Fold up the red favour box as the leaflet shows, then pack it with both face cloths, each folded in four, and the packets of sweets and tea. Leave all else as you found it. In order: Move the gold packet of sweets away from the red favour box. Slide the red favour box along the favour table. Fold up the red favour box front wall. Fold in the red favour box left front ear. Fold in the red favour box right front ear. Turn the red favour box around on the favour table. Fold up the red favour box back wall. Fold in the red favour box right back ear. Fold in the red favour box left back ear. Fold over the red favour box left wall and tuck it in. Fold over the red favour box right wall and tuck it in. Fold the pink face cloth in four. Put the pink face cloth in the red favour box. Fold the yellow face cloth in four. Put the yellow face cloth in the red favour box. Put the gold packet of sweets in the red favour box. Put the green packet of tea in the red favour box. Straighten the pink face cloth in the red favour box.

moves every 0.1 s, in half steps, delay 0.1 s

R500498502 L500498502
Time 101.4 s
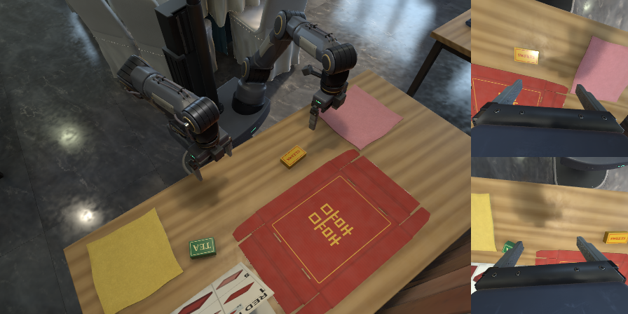C556 R471686366500600500572499569110e417640421 L560686408499600500572500569110e537647480

B505497494
B516490480
B529481463
B537475452
B539474450
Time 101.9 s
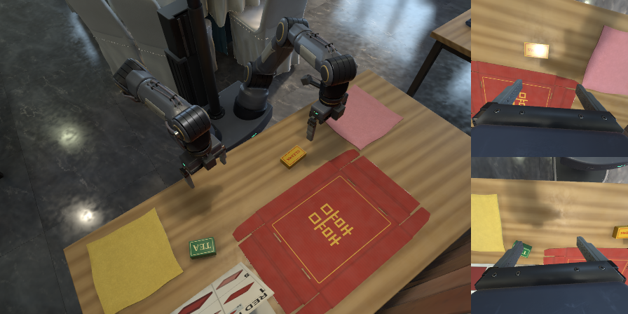C556 R464686356500600500577500564110e415640416 L556686393499600500577501564110e537647469

B532479460
B520488475
hold
hold
hold
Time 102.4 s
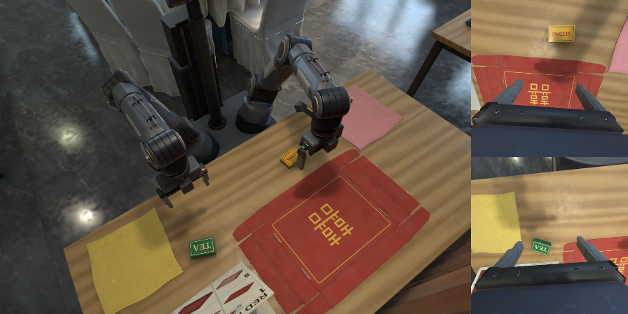C556 R453686343501600500583499556110e409640407 L548686371499600500583500556110e537647445

hold
hold
hold
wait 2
R500500502 L500500502
Re500490500 Le502488502
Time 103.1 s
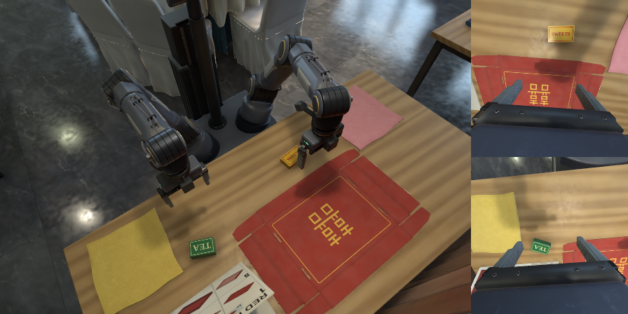C556 R454686343501600500583499556110e409640406 L548686371499600500583500556110e537647445

Re498480500 L500500502e502478504
Re498472502 Le505470506
Re498468502 Le505466508
R500500502e500462502 Le505460508
Re500460500 Le505458506
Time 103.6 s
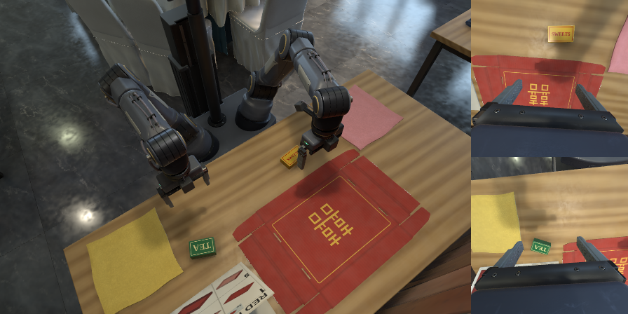C556 R454686343501600501583499556110e408635407 L548686371499600500583500556110e538642447

Re500458500 L500500502e505456506
Re500458498 Le506458503
Re500458498 Le506458503
Re502458498 Le504460502
Re502460498 Le504462500
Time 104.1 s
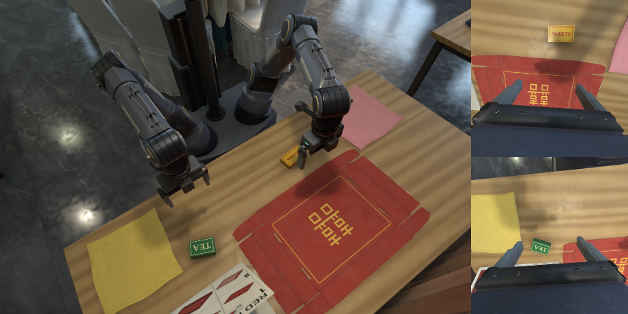C556 R454687343500600501583499556110e408624407 L548686371499600500583500556110e539631448

Re502466496 L500498502e504468500
R500496502e502472496 Le502472498
Re502478498 Le502480498
L498496502
hold
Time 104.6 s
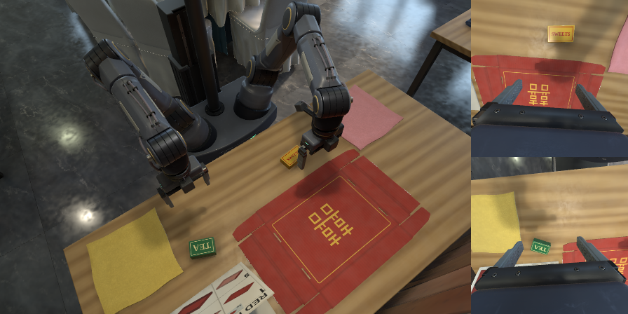C556 R454686343500600501583499556110e409616406 L548686371499600500583500556110e540623448

hold
hold
hold
L499504508500508500500
L497512514500518500496
L496518520500526500500
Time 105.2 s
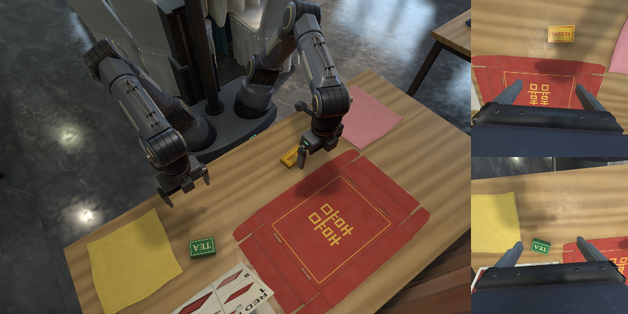C556 R454686343501600501583499556110e409616406 L548686371499600500584500554110e540622449

L494522525500532500493
L492524525500534500500
L490524525500536500497
L490524527500536500500
L492524527500534500500
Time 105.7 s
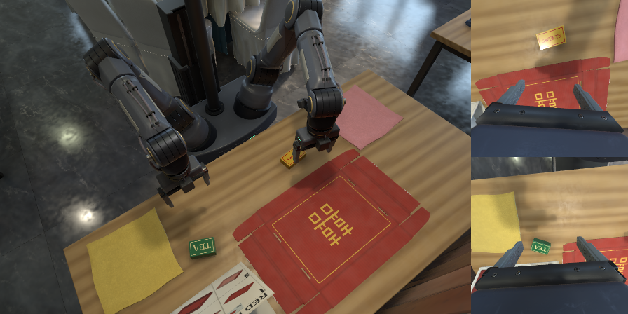C556 R454686343501600501583499556110e409616406 L546692376500600501596500529100e542621453

L492524527498534500500
L490524525500534500495
L490526525500534500500
L492526525500534500497
L492526527500534500500
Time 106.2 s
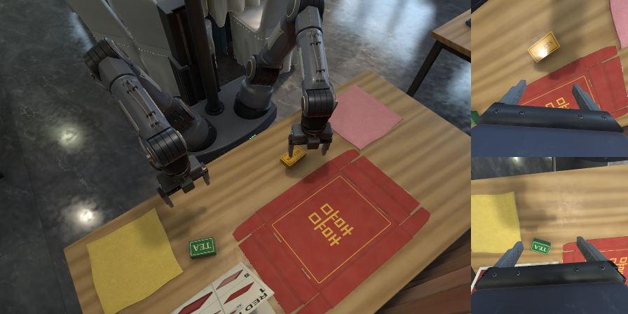C556 R454686343501600501583499556110e409616406 L544699382500600501600500499095e543620458

L490526527500536500497
L490524525500536500500
L492522525500536500500
L492524523500534500500
L492526523500534500495
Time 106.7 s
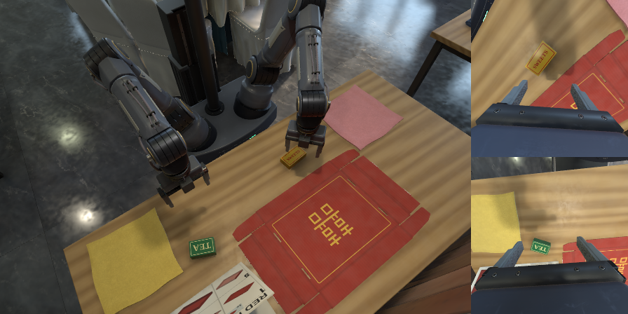C556 R454686343501600501583499556110e409616406 L542706389500600501595500468089e545619461

L490526525500534500500
L492526527500534500497
L493526529500534500500
L490526527500534500500
L488526525500534500500
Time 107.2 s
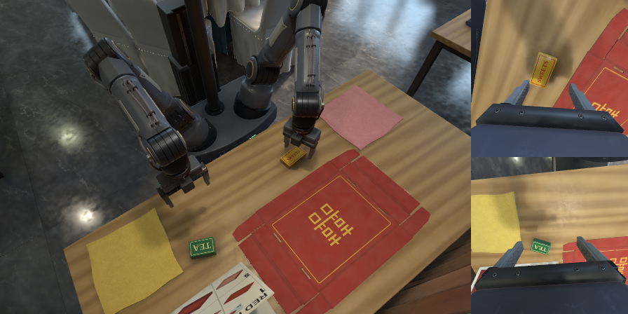C556 R454686343501600501583499556110e409616406 L540713395500600501581500441081e546619464

L490528525500534500500
L494532519500524500500
L497538510500512502503
L498546504
L500550502
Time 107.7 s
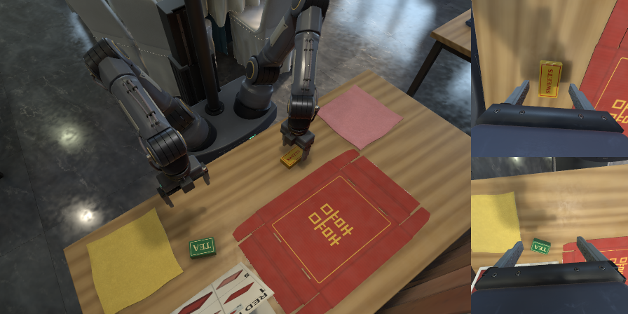C556 R454686343501600500583499556110e409616406 L538721399500600501565500424081e548620464

L500540502498500500494
L500528502
L500514502
hold
hold
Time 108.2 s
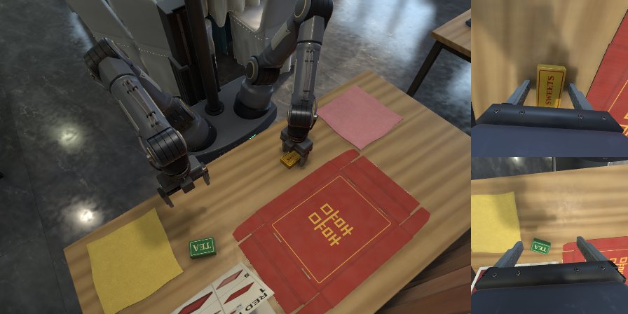C556 R454686343501600500583499556110e409616406 L538730399500600500564500423078e550622459

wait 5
L498498502
hold
hold
hold
L500498502500500498497
hold
hold
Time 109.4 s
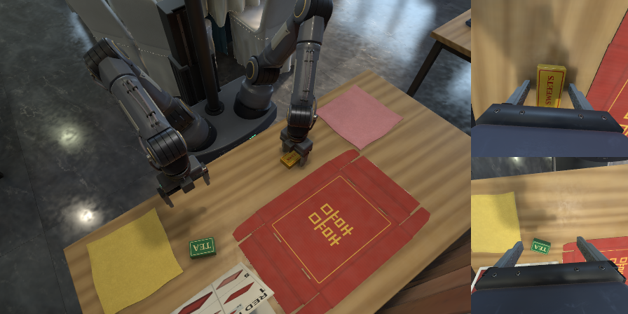C556 R454686343501600500583499556110e409616406 L538730399500600500564500423078e549622459

L500500502
L500500502500500500497
hold
L500498502500500500497
hold
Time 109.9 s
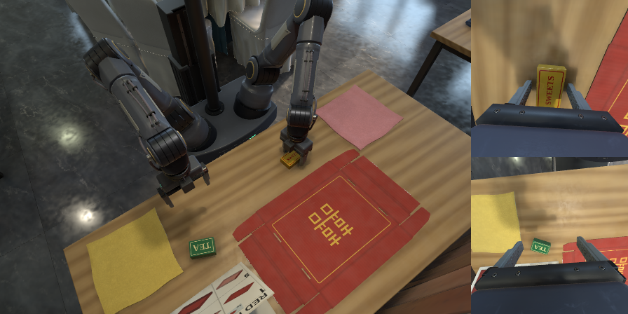C556 R454686343501600500583499556110e409616406 L539730399500600500564500423069e549622459

L498498500500500500497
hold
L500500502500500500497
L500500502
L500500502500500500497
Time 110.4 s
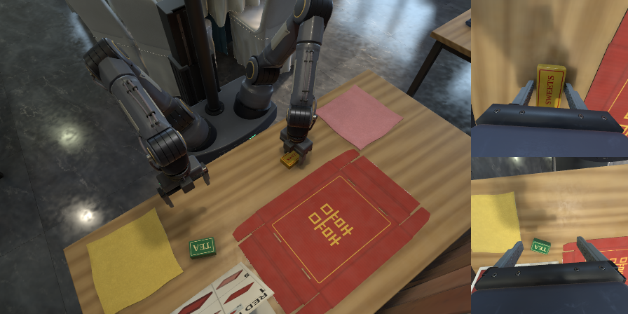C556 R454686343501600500583499556110e409616406 L538730399500600501564500423063e549622459

hold
L500498502500500500497
hold
L500498502500500500497
hold
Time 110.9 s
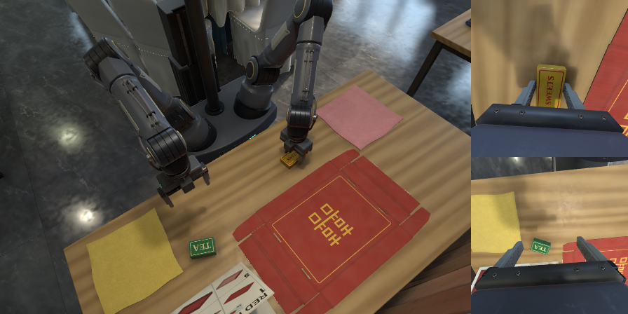C556 R454686343501600500583499556110e409616406 L539730399500600501564500423054e549622459

L500500502500500500497
hold
L498498502498500500497
hold
L500498500500500500497
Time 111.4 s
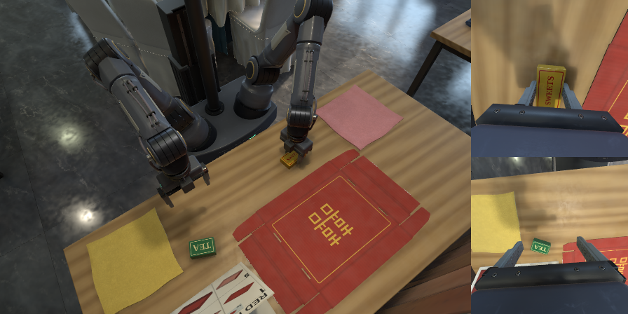C556 R454686343501600500583499556110e409616406 L538730399500600500564500423049e549622459

hold
L500500502500500500497
hold
hold
L500498502500500500497
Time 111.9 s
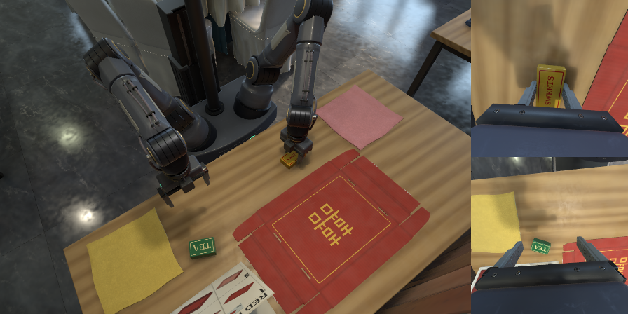C556 R454686343501600500583499556110e409616406 L538730400500600500564500423049e549622459

hold
R510500503 L502488500
R528502503 L510468497
R551504503 L522450496
R569508506 L538440499
R579508505 L556450501500502500500
R583510505 L575470503
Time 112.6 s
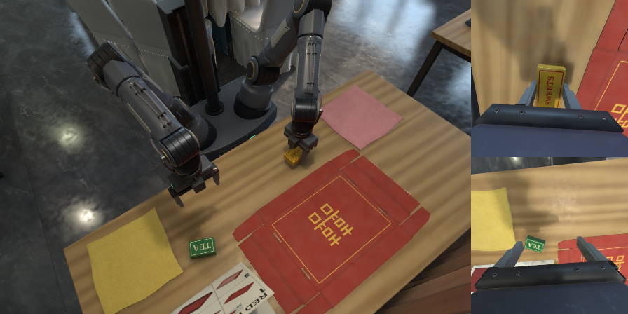C556 R463687343500600500583499556110e412616402 L543722399500600500564500423049e549621464

R583510505 L587492506500502500500
R583512505500498500500 L593502506500502500500
R581510505 L593502504500504500500
R579510505 L593502502
R581508507 L594500500500502500500
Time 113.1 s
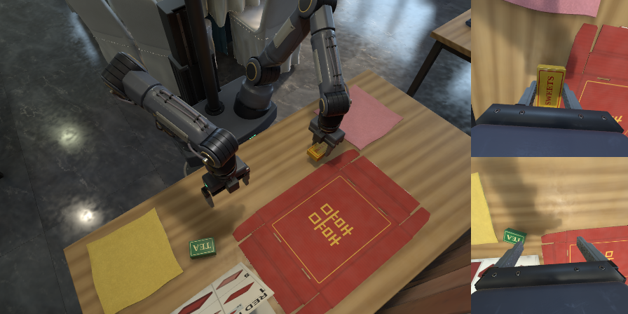C556 R484690344500600501582500557110e424618392 L564719399500600500562500422049e554622467

R581508507 L594500500500502500500
R583508505 L596498499500504498500
R583508505 L599494503500504498500
R581512505 L597494503
R579518503498498498500 L597498501500502500500
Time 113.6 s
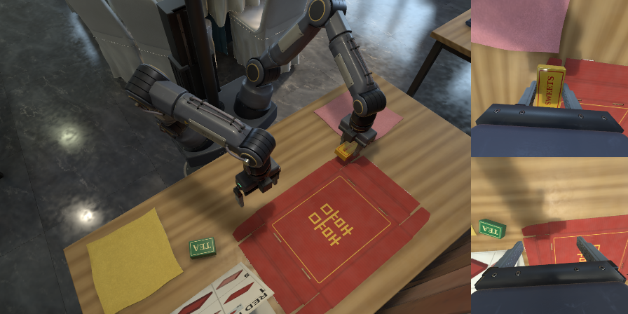C556 R505693345500600501582500557110e440622385 L589719399500600501560501420049e562628465

R574530501 L598502499
R566542500 L594502500500504498500
R562552500 L594502500
R560556503 L591504502
R562556502 L583508503500502500500
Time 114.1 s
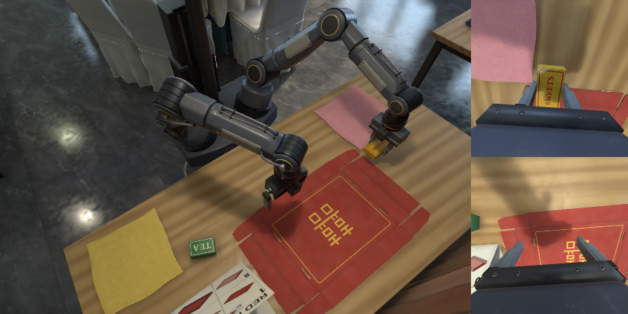C556 R524701345500600500582500558110e455629380 L614719399500600501558501419049e571637460

R562554502 L569512504
R560552503 L551522503
R560552503 L531536505500502498500
R551546503 L516542505
R538538503 L509534505
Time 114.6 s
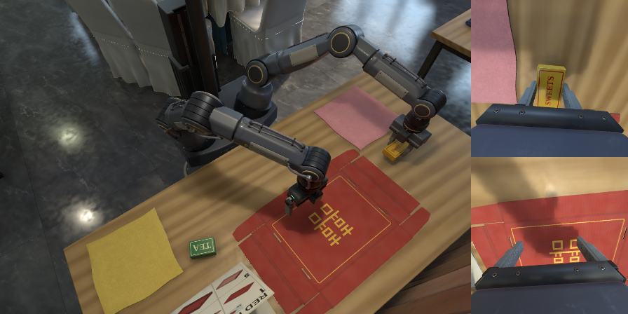C556 R540716345500600500582500557110e471639377 L630725399499600501557501418049e578648455

R522522502 L504520504
R508510501 L500506502
L498500500
hold
hold
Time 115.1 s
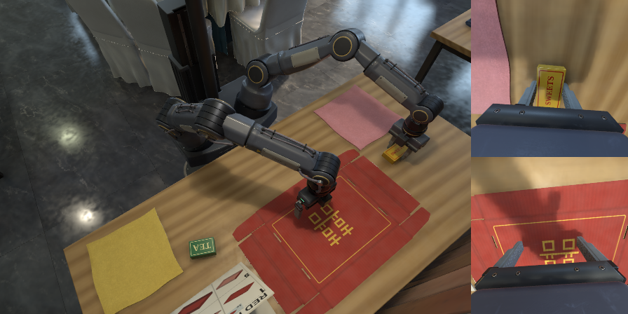C556 R546722346500600500582500558110e477645377 L632730400500600501557501418049e580650454

hold
hold
R496496500 L496496500
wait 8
L496498500500500500529
hold
hold
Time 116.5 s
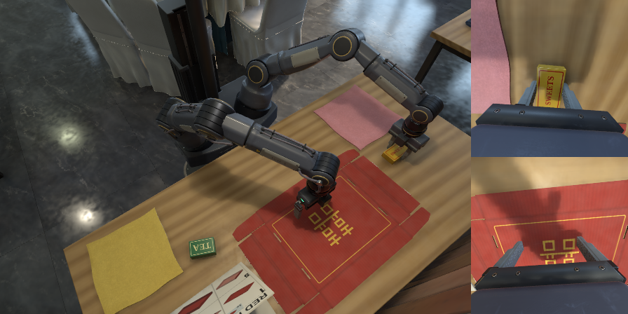C556 R546721346500600500582500558110e476644377 L632730400500600501557501418049e579650454

L498496500
hold
hold
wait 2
R496508500 L498462502
R496518498 L496426502
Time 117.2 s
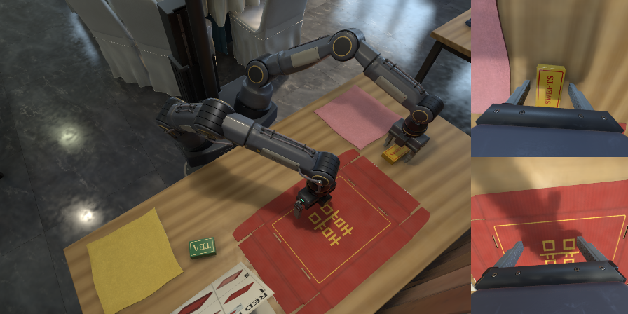C556 R546721346500600500582500558110e476644377 L632730400500600501557501418078e579650454

R494524499 L483410489
R494522499 L463426473
R496524498 L446434457
R496522498502502500500 L438446455
R496514500 L455466470
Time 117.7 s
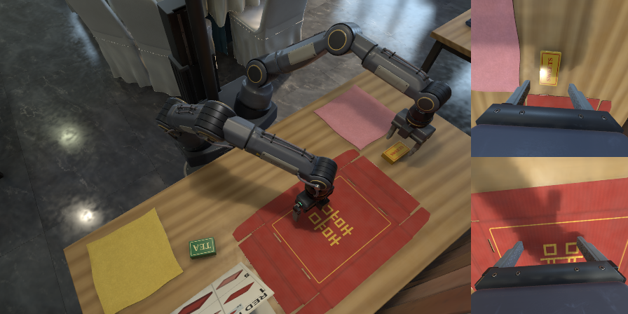C556 R546727345500600500582500558110e477646376 L626712395500600501557501418078e574644454

hold
L496498500
hold
hold
R498500500
R498502502
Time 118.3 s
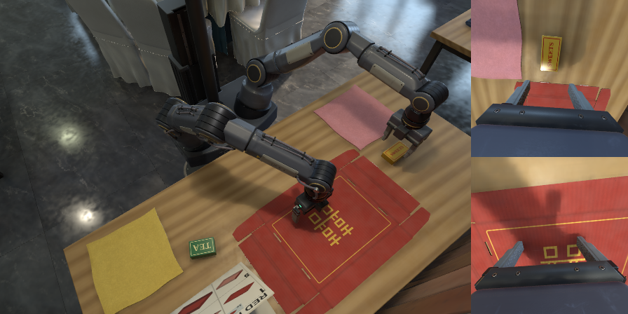C556 R545729345500600501582499557110e477647375 L620708391500600501557501418078e572642452

R498504502
R498506502
R498506502
R498504502498498498500
R498504500
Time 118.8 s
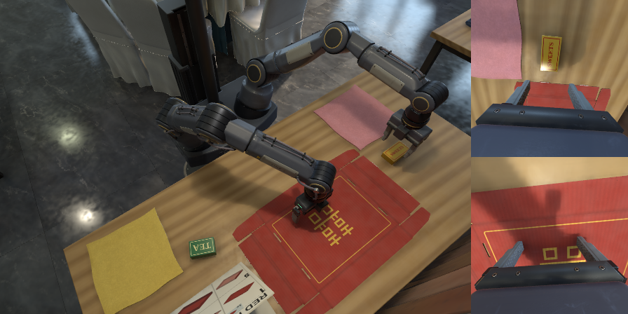C556 R545730345500600501582499557110e477647375 L620708391500600501557501418078e572642452

R498506500
R500510500
R498498500
R500498500
hold
